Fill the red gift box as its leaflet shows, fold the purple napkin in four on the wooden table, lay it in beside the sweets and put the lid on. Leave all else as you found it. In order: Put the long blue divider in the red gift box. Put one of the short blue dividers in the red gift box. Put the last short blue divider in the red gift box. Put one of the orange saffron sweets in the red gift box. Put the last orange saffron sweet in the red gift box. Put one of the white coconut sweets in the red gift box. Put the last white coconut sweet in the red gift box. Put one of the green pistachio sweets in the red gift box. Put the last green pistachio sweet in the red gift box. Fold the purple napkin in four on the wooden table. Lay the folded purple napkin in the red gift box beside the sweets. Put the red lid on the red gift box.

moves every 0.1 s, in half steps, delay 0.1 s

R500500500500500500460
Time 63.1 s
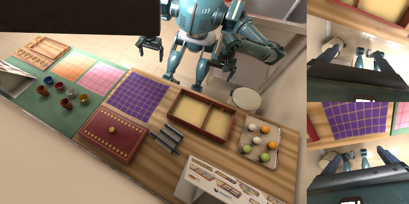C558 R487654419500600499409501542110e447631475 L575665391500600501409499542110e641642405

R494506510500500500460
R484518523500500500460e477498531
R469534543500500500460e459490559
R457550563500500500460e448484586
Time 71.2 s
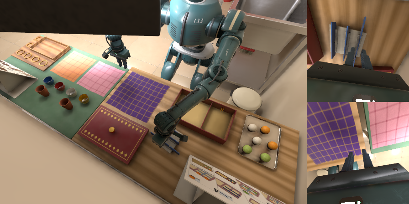C558 R443668418500600499414500550026e415622488 L502686307500600500437500422020e555629360

L500528500
L500518500
hold
hold
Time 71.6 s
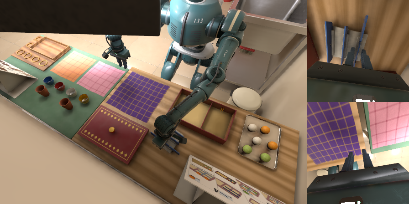C558 R443668418500600499414500550026e415622488 L502691307500600500437500422020e555631361

L500500500500500500480
hold
hold
hold
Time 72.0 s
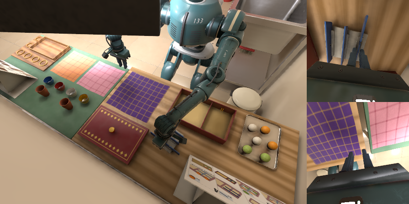C558 R443668418500600499414500550026e415622488 L502691307500600500437500422003e555631361

hold
hold
hold
hold
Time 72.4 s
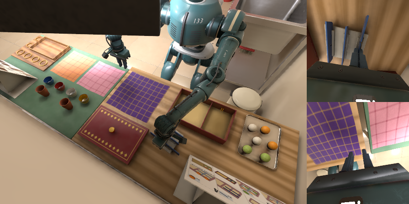C558 R443668418500600499414500550026e415622488 L502691307500600500437500422002e555631361

hold
hold
hold
hold
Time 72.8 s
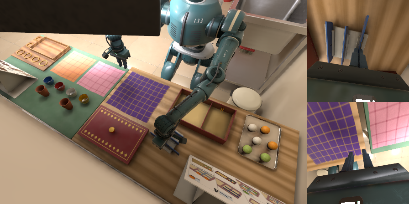C558 R443668418500600499414500550026e415622488 L502691308500600500437500422002e555631361

hold
hold
L500484500
L500464500
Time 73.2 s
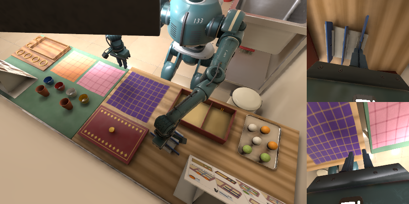C558 R443668418500600499414500550026e415622488 L502691308500600500437500422002e555631360

L500442500
L502430501
L521422506502502499500
L544428516502508499500
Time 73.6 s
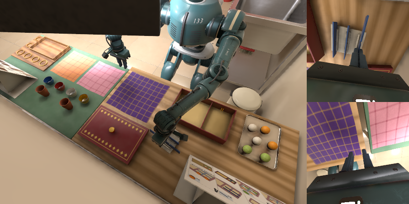C558 R443668418500600499414500550026e415622488 L502678308500600499437500422002e559625358

L568456526501528502500e617494459
L586486535502548499500e626506467
L602504541502556499500e635514478
L612506546502558499500e637512490
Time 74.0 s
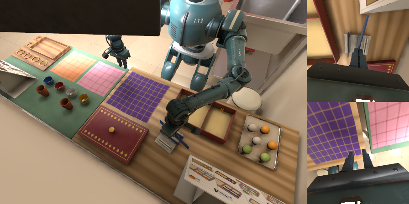C558 R443668418500600499414501550026e415622488 L517670314500600499420499440002e586625351

L619506550504558499500
L621504549503558497500
L621506547501556498500
L619506548502556499500
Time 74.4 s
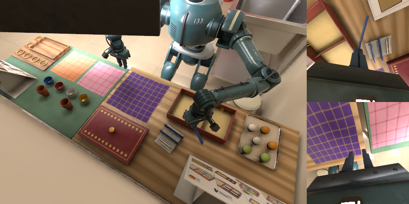C558 R443668418500600499414501550026e415622488 L543671324500600499403500478002e614627354

L614506547504554499500
L609504543504552499500
L586504535502542499500
L559504524502528499500
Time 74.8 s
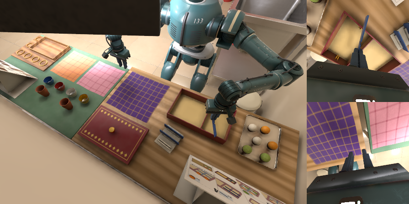C558 R443668418500600499414501550026e415622488 L566671334500600499401500516002e636626365

L531504514502514499500
hold
hold
hold
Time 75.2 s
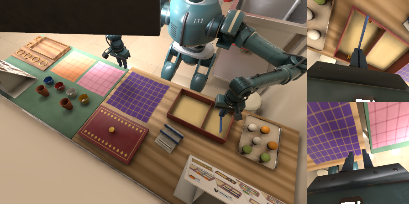C558 R443668418500600499414500550026e415622488 L572672336500600500403500525002e639626367

hold
L502514499500502500500
L504528499
L504532499
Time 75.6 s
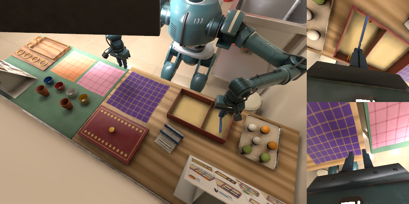C558 R443668418500600499414500550026e415622488 L572675336500600500403500525002e640627368

L502528499
L499524498
L500522500
L500514500500508500500
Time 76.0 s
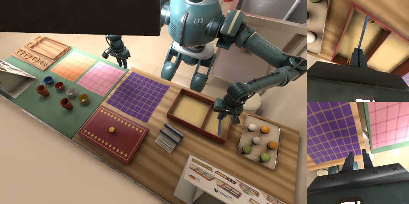C558 R443668418500600499414500550026e415622488 L572680336500600500403500525002e640628368

L500506500500514500500
L500502500500518500500
L500502500500518500500
L500504500500518500500
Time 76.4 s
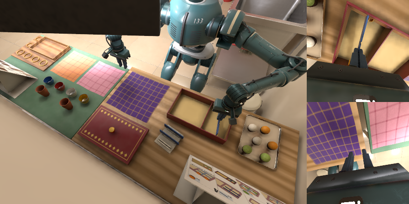C558 R443668418500600499414500550026e415622488 L572681336500600500407500537002e640628368

L500504500500516500500
L500504500500516500500
L500504500500516500500
L500508500500512500500
